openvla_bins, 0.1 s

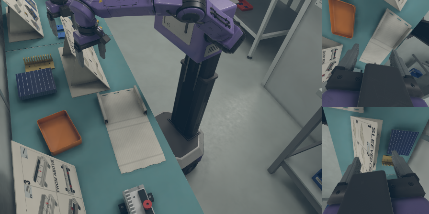R -398 -325 1080, -9 65 75, -76 44 -47, 79. L -262 -184 986, -9 65 76, 76 -44 47, 79. Base. Camera 1820, 10 -65 -75

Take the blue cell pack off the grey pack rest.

127 128 128 128 128 128 214 128 128 128 128 128 128 214 128 128 128
